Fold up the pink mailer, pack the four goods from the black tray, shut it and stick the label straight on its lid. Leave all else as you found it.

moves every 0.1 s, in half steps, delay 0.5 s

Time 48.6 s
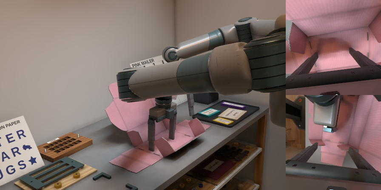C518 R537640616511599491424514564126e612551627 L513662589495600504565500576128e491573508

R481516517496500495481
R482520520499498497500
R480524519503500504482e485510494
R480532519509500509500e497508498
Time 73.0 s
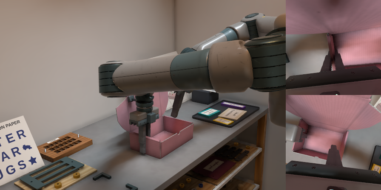C518 R526636600470594515553503584000e617547628 L495661570497600496564506577012e479564495

R452504409516484541500e464590473
R447510402515484543500e458598465
R438518394514486540500e442604452
R433522394511488534500e435600441
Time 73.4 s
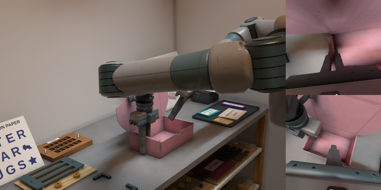C518 R521634589448583522544504590000e616554628 L495661570496600496564506577012e478565495

R449518419507492524500e450572454
R471510454e472538473
Re491514491
hold
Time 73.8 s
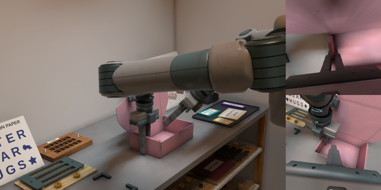C518 R514635574429567523535505594000e609569622 L495661570496600496564506577012e478565495

hold
hold
hold
hold
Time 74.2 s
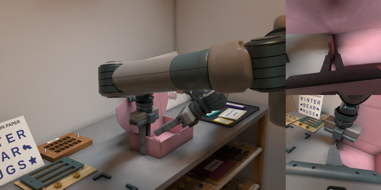C518 R506638562420556522530505595000e602578616 L494661570497600496564505577012e478565495

R502500501
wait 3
R497508501
R494518503
R493526505
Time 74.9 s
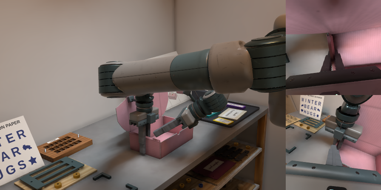C518 R506638562420555522530505595000e603579616 L494661570496600496564506577012e478565495

R494530503
R498530503
R502538505
R505544503
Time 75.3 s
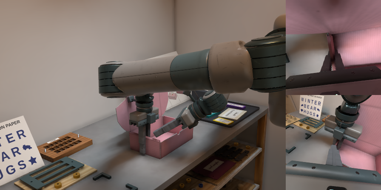C518 R505640563420555522530505595000e603579616 L494661570496600496564506577012e478565495

R505548503e501514494
R506548501
hold
hold
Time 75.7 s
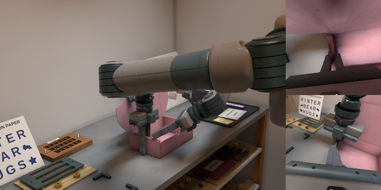C518 R504641564418553523530505595000e604582616 L494662570496600496564506577013e479565495

hold
hold
hold
R506518494 L503496495501498498500
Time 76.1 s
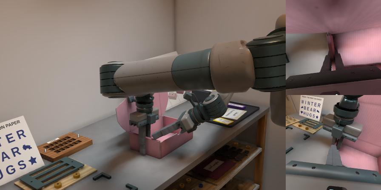C518 R504642564417551523530506595000e605583616 L494662570496600496564506577012e479565495

R511492492497500485500 L506488494505498496514
R525470512497504480500e497446521 L507450495506498494500
R541450537494508478500e510424531 L507406495506498494500
R557442562493516476500e527410542 L507370499505500496500
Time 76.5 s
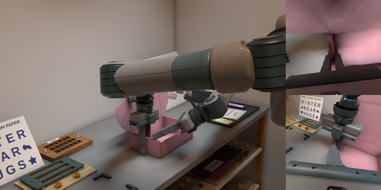C518 R504642564417551523530506595000e605583616 L495662570496600496564506577013e479565495

R569450577492520473500e540412543 L506364497504502497500
R579460588492522470500e554414544 L489388478505514498500
R583466597491524470500e565418543 L471418454507528499500
R585478598490530474500e567438535 L456442432510540499505
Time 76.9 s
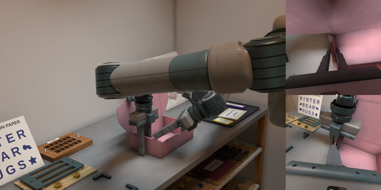C518 R507639566422558523532505595000e605577618 L495656570499600499563502578027e476562492

R583492594487538479540e567460528 L452452425511544497504
R583504590485544482540e565478523 L448454425511546497500
R584510588485546485540e564484520 L444458428511546497500
R584512588485546485540 L438464431511546497500
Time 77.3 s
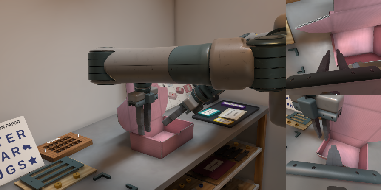C518 R519632580434570529543504590000e613563625 L494637567500600502568498574027e471551485

R583510590487546486540 L431468434511546497505
R580508590485546485535 L425470442512544495500
R581508589485544485500e559484510 L422468447512544495503e489494425
R583508590485544485500e561484509 L424470448510546494500
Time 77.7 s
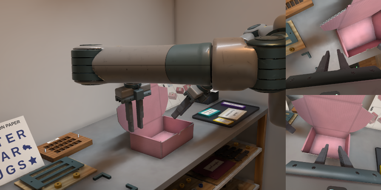C518 R532632595450579535563505578050e625558630 L485629555503600508584493554031e464547468

R585508591486544488500e562482507 L431472452509544496500
R585508591485546489500 L453480465506532497500
R584510588483546493500
R583510581481546496500
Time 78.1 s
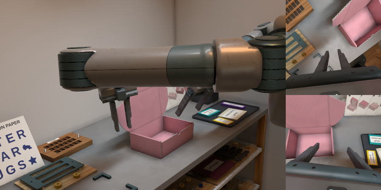C518 R545633611466586539581505559114e636556632 L473624545508599514595488530038e461546452

R583510576480544498500 L501498498500502500505
R583510576479544500500e573494497
R582512578479544500500e569496495
R581512580480544503500e566496493 L502498497500500500497
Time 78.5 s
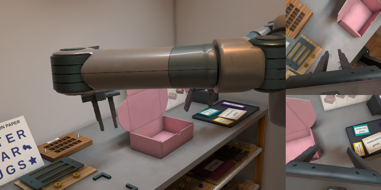C518 R559635625482591538593503536114e647554633 L464621539513598516598485510038e460545444

R584510579480544503500e559496492
R586510580480544503500
R586508580481546501500 L501498498
R584510579479546500500
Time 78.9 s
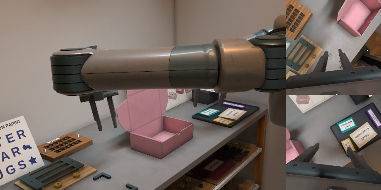C518 R572637639491595530599506511114e660553633 L464621539514598516598485509043e460545444

R581512577479544500500
R580514574480544503500
R578520573480544503500
R577532571481544501500e509512496
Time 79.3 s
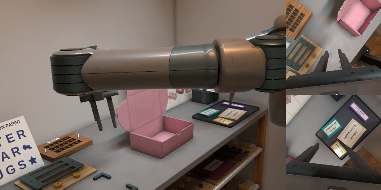C518 R586639652497598520599507485114e671552631 L464621539514598516598485509040e460545443

R572540568481542501500e496514500
R551532549488530500500e490512501
Re493508501
R510504506500506500500
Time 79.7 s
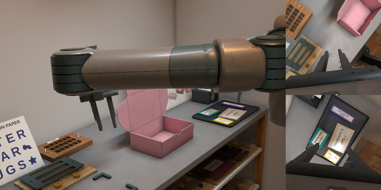C518 R599642665500600509591504459114e677553629 L464621539514598516598485509040e460545444

hold
hold
hold
hold
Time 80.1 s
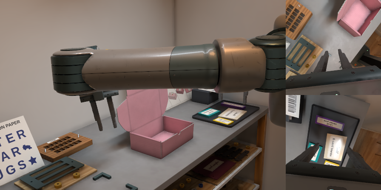C518 R608648674500600500582500443114e677555629 L464621539514598516598485509040e460545444

R511534504
R522566510
R524578511
R517564507
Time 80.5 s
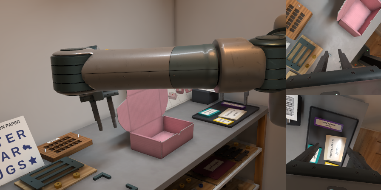C518 R609648674500600500581500442114e678555629 L464621539514598516598485509040e460545444

R506542501
R502524497
R501512494
hold
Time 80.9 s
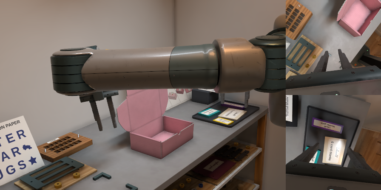C518 R611656676500600500581500442114e677558629 L464621539514598516598485509040e460545444

hold
R501498498
R501498498500500500480
hold
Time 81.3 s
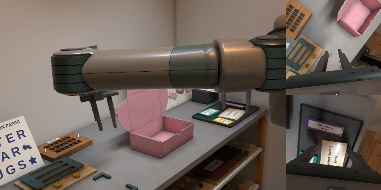C518 R612662676500600500581500442114e676561629 L464621539514598516598485509040e460545444

hold
hold
R501494498500500500494
R503482495
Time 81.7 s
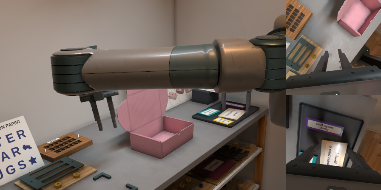C518 R612662676500600500581500442100e676561629 L464621539514598516598485509040e460545444

R506466494
R506436494e513470501
R506418494
R503430495
R503458495
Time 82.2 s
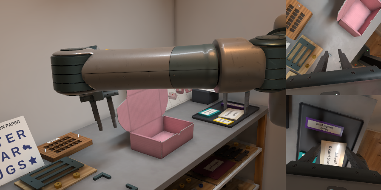C518 R612662676500600500581500442098e676561629 L464621539514598516598485509040e460545444

hold
hold
hold
hold
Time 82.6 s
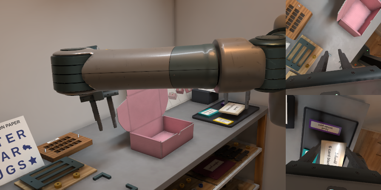C518 R613651675500600500581500442098e680556628 L464621539514598516598485509040e460545444

hold
hold
R500494496
hold
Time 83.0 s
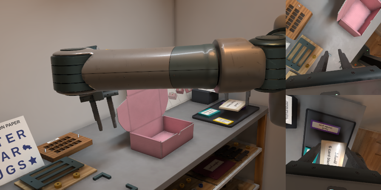C518 R613649675500600500581500442098e680555628 L464621539514598516598485509040e460545444

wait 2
R470472476
R437452453500502500500
R409440433
R401446422
R396458419e439490514
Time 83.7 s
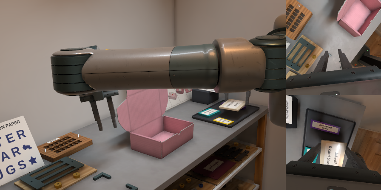C518 R613649675500600500581500442098e680555628 L464621539514598516598485509040e460545444

R391468416500502500500e427490516
R389478415
R386482413
R386484416497502501500
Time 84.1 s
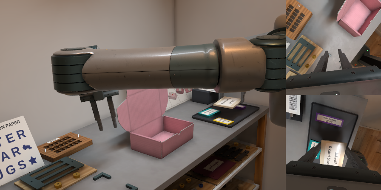C518 R601642667500600500581500441098e676553630 L464621539514598516598485509040e460545444

R387486419
R390488418499502502500e400502504
R393488417
R392486415
